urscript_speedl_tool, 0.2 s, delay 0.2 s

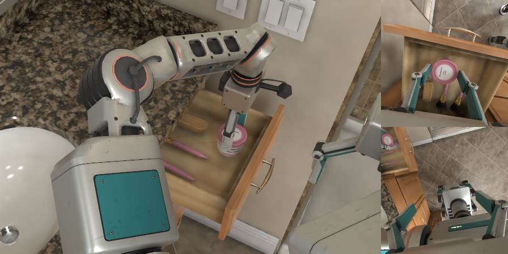R 305 656 417, 0 100 0, 90 0 -44, 144. L 180 988 803, 0 100 -1, -44 -1 -90, 71. Camera 1097, 6 77 63, 100 -8 0

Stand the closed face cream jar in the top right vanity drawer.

speedl(in_tool([0.000, 0.000, 0.000, 0.00, 0.00, 0.00]), a=5) # right
rq_move(0) # right
speedl(in_tool([0.003, 0.002, 0.051, 0.03, 0.00, 0.03]), a=5) # left
rq_move(147) # left
